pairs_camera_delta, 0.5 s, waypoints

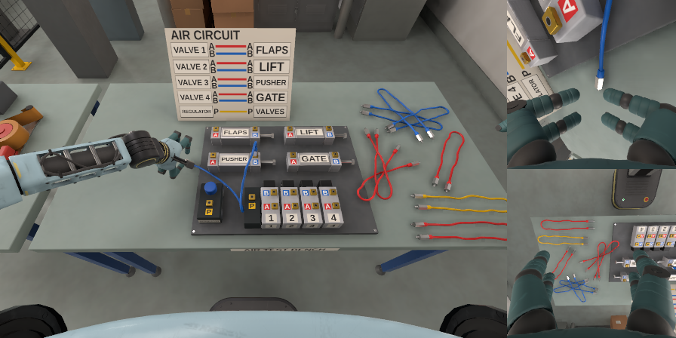R 464 -54 363, 0 54 84, -100 0 0, 112, tips 19 -66 131, 19 66 131, -19 66 131, -19 -66 131. L -227 -41 751, 12 1 99, -39 92 4, 26, tips 19 21 110, 19 -21 109, -19 -21 110, -19 21 109. Base. Head 0 57. Camera 1479, 0 -54 -84

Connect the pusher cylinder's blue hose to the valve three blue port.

R: position x=+0 y=+0 z=+0 | L: position x=+9 y=+7 z=-16 rotation rx=-17.0 ry=+0.8 rz=+4.2 thumb thumb_x=+0 thumb_y=+0 thumb_z=-1 index index_x=+0 index_y=+0 index_z=+0 middle middle_x=+0 middle_y=+0 middle_z=+0 ring ring_x=+0 ring_y=+0 ring_z=+0 | base forward=+0 left=+0 turn_left=+0.0 | head pan=-0.1 tilt=-0.1
